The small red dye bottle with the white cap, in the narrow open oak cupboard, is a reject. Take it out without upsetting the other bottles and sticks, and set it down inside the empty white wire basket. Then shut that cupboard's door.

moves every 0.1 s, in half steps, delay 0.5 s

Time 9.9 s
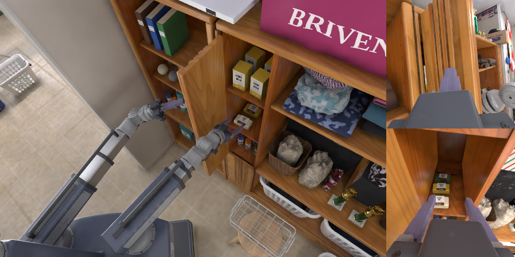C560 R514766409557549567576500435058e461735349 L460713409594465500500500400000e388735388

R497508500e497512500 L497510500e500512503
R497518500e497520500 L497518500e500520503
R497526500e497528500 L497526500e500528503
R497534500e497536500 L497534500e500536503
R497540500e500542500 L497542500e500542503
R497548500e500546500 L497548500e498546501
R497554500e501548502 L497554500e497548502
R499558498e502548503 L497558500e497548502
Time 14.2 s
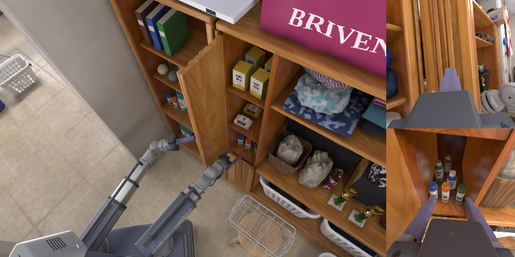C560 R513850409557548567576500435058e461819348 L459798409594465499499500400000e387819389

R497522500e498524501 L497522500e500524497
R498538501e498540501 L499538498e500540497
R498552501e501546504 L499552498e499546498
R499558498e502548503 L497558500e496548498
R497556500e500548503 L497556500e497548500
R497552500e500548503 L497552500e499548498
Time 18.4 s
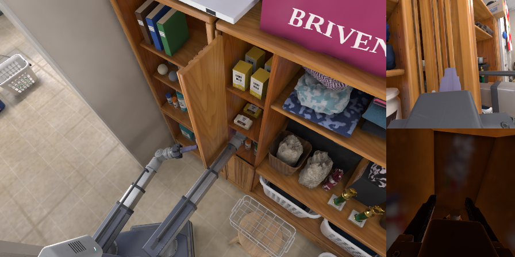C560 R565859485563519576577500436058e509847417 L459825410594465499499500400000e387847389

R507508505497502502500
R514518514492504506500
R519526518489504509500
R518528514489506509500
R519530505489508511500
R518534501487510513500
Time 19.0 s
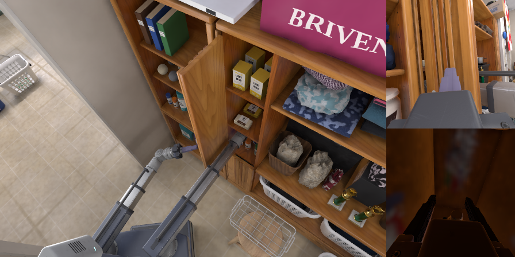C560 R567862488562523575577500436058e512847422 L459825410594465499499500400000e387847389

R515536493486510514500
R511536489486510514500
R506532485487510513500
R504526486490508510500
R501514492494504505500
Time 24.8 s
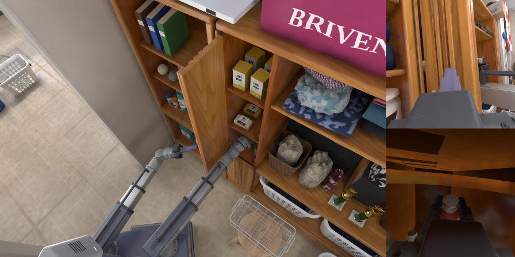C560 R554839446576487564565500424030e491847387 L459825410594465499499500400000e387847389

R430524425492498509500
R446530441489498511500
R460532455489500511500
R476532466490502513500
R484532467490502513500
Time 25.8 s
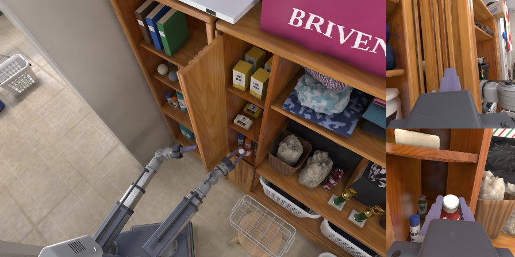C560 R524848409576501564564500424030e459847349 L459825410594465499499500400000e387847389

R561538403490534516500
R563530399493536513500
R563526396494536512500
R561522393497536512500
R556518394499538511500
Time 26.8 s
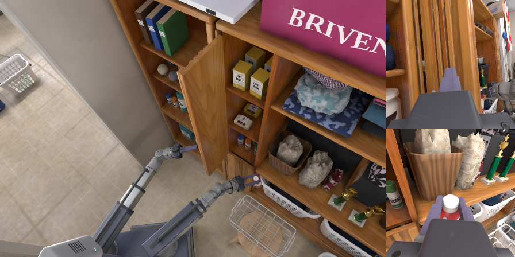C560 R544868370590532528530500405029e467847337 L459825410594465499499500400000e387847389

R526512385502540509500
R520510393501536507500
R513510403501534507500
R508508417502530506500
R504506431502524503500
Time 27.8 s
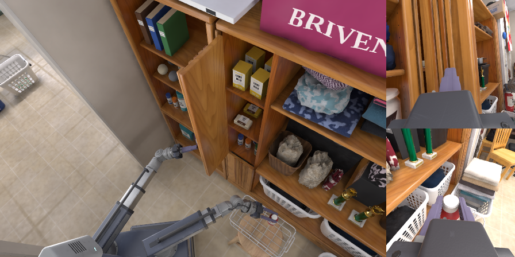C560 R561877317584547471467500406029e486847324 L459825409594465499499500400000e387847389

R498496501498500501500
hold
hold
R498498501 L497500500
R498504501e501508502 L497506500e500508497
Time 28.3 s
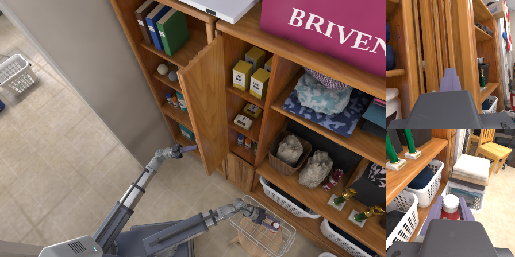C560 R561878308580548463458501409029e488847321 L459825409594465499499500400000e387847389

R497516500e500520500 L497516500e502520499
R497528500e500532500 L498530501e502532499
R498538501e500540500 L498540501e502540499
R498546501e503546500 L498548501e499546498
R498554501e504548499 L497556500e499548498
R497556500e504548499 L497558500e498548497
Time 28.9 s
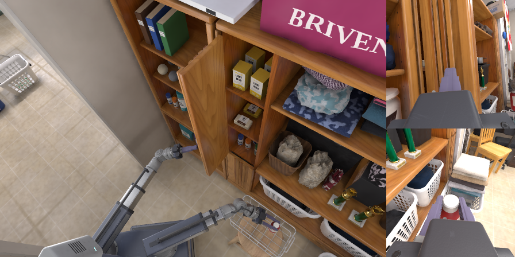C560 R561878308579549463458500409029e488847322 L459826409594465499499500400000e387847389

R499554498e504548499 L497554500e499548498
R497552500e503548500 L498554501e499548498
R498550501e501548502 L498552501e499548498
R498548501e501548502 L497550500e500548497
R498548501e501548502 L499550498e500548497
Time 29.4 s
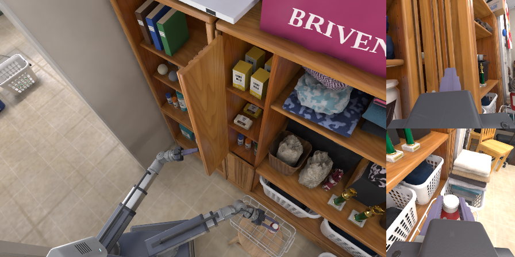C560 R561889308579549463458500409029e488858321 L459836410594466499499500400000e387858389

R497548500e500548500 L499550498e500548497
R497548500e500548500 L498550501e502548499
R499552498e503548500 L497552500e499548498
R500550500e503548500 L497552500e499548498
R498550501e501548502 L497550500e500548497
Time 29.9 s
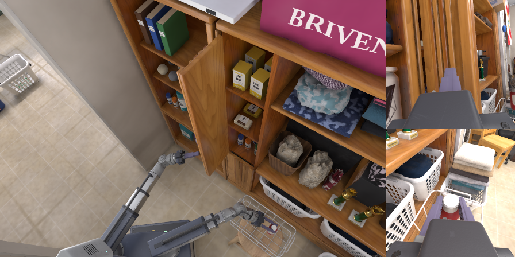C560 R561902308578550463458500409029e489870321 L459849410594466499499500400000e387870389

R498548501e501548502 L498550501e500548500
R497548500e500548500 L498550501e500548500
R497550500e502548499 L500552500e500548500
R498550501e501548502 L499550498e500548497
R498550501e503548500 L497552500e499548498
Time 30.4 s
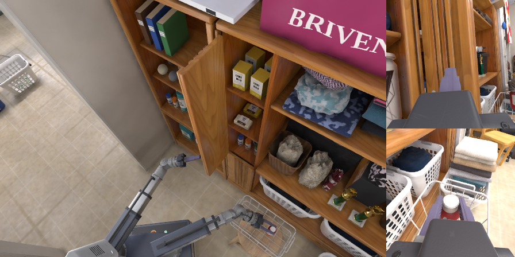C560 R561916308578550463458500409029e489885321 L459863409594466499499500400000e387885389

R500546500e501548502 L497548500e499548498
R499540498e498548501 L498542501e502548499
R497530500e497540502 L500532500e504540499
R498518501e498526501 L498518501e502526499
R498504501 L497504500
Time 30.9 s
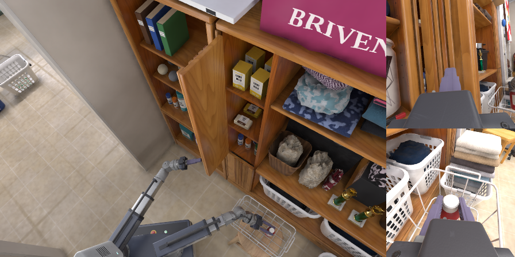C560 R561927308578550463458500409029e489895321 L459874409594466499499500400000e387895389

hold
hold
hold
hold
R499500498 L498502501
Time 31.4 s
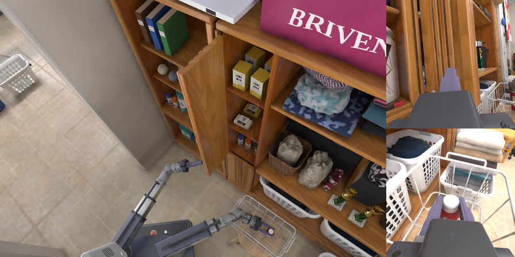C560 R561936308579549463458500409029e488906321 L459884409594465499499500400000e387906389

R499502498 L498504501
R500504500 L498504501
R500504500 L500502500
hold
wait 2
R500498500500500500500
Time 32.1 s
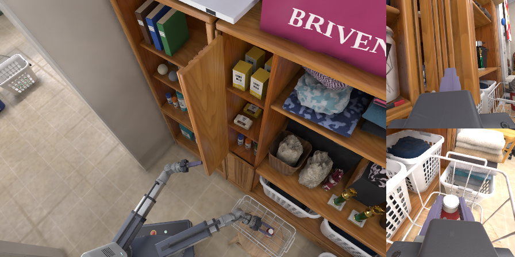C560 R561937308580548463458500409029e488906321 L459884410594465499499500400000e387906389

hold
hold
hold
R498496501500500500500
hold
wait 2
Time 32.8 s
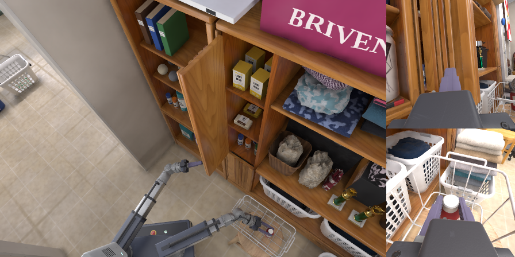C560 R561937308580547463458500409029e488907322 L459885409594465499499500400000e387907389

R499498498500500500528
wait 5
R498496501
R502490499499500496500
R506482498497500492500
R509466495493502485500 L508498491
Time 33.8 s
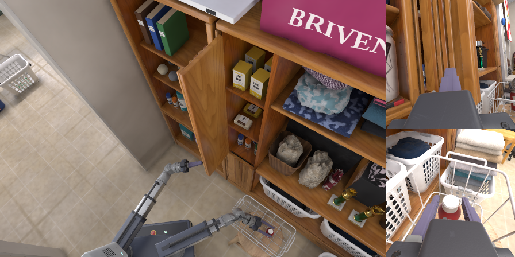C560 R561937308580547463458500409048e488907322 L459885409594465499499500400000e387907389

R509450495491502479500 L521498478500498500500
R509436495488500472500 L535498467
R506428495485500468500 L543498461500496500500
R502422499485500468500 L554498455500494500500
R498420501484500467500 L564498449500494500500
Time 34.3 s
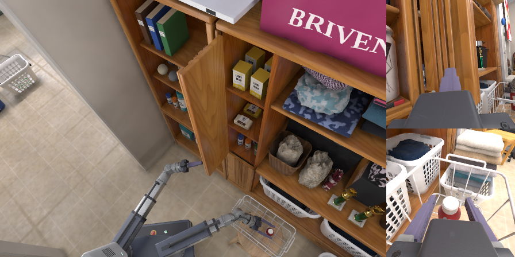C560 R561935308581545463458500409057e488907322 L459885409594465499499500400000e387907389

R496424501485500468500 L577498449500492500500
R492430503488500472500 L582498453500490500500
R490438503489500476500 L589498461500488500500
R490446503491500479500 L592498471500488500500
R491458502492500483500 L596498483500488500500
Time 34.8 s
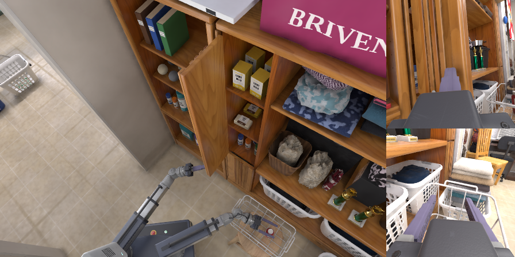C560 R563919307589519458457500410057e485907323 L470885400594465502502500400000e398907378

R492468503493500488500 L595498491500490500500
R494478502497500492500 L597500503500490500500
L597498510500488500500
L596498521500488500500
L592498529500488500500
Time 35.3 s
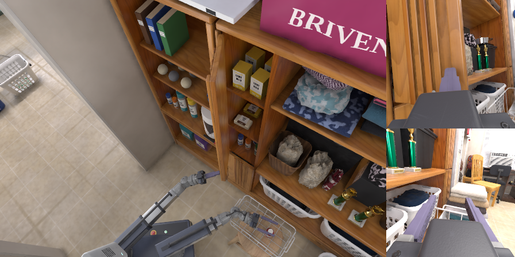C560 R562906307590498457457500410057e483907323 L490885391593465510511500401000e413907367

L581498538500488500500
L568498538500490500500
L551498536500492500500
L536498530500494500500
L525498521500494500500
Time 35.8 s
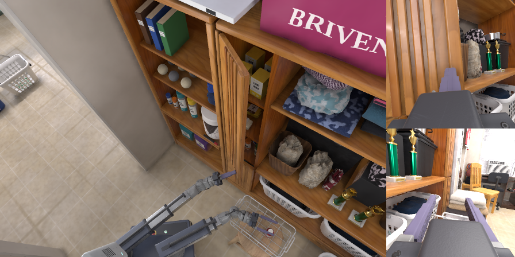C560 R561902308590491458457500409057e482907324 L514885392592465519520500402000e437907365

L518498516
L510496510
hold
L485498494
L467498480500500500540
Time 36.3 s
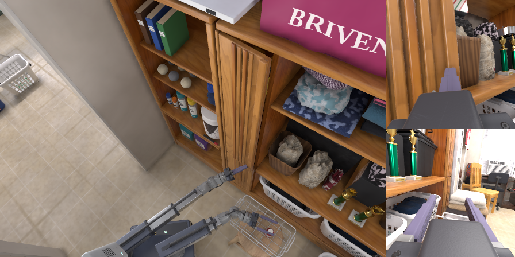C560 R561902308590491458457500410057e482907324 L531885400590465526528500404000e454907370

L448496467500500500540
L439496459500500500540
L439498459500500500540
L446498464500500500540
L455496472500500500540
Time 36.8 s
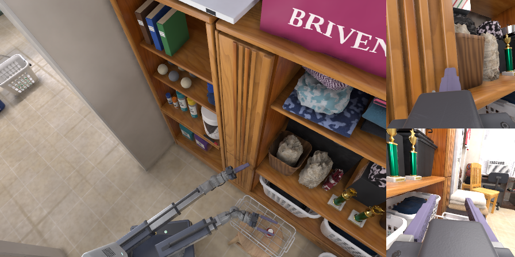C560 R561902308590491458457500410057e482907324 L533885402589465528530500405000e456907371

L465496479500500500540
L480496488500500500540
L492498496500500500536
hold
hold
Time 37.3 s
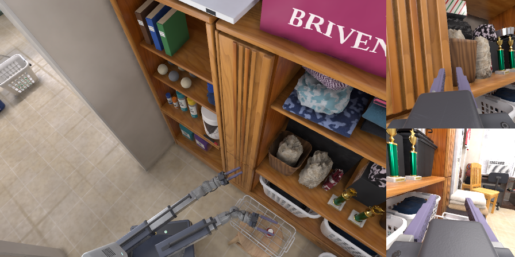C560 R561902308590491458457500410057e482907324 L519885393589465528530500405026e442907362

hold
hold
hold
hold
hold
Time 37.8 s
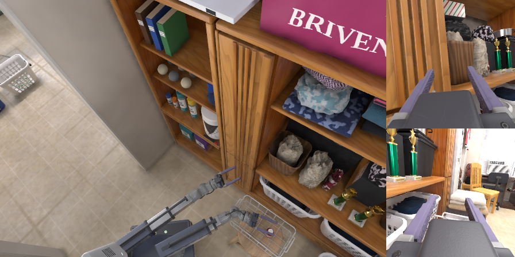C560 R561902308590491458457500410057e482907324 L515885390589465528530500405071e438907359

hold
hold
hold
hold
hold
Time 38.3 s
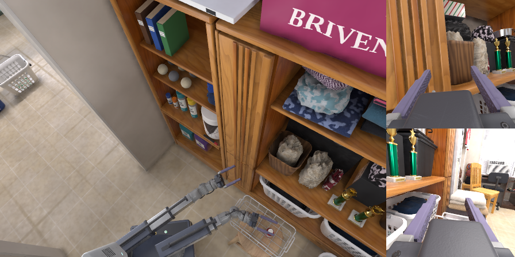C560 R561902308590491458457500410057e482907324 L515885390589465528530500405080e438907359

hold
hold
hold
hold
hold
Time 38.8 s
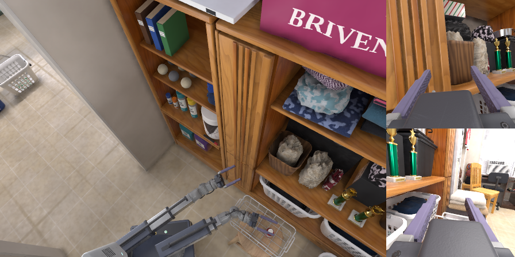C560 R561902308590491458457500410057e482907324 L515885390589465528530500405080e438907359

done
